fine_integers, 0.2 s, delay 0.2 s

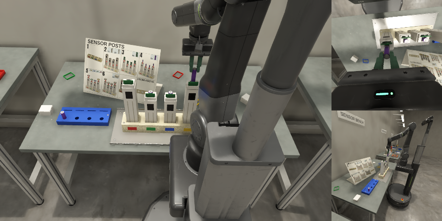R 357 38 358, 0 0 -100, 0 100 0, 17. Base. Camera -431 152 926, 70 0 -72, 2 -100 2
35712,3846,35824,42,-31413,34,1667,0,0,0

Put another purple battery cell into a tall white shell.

35541,3889,34989,49,-31364,111,868,10,-20,-1
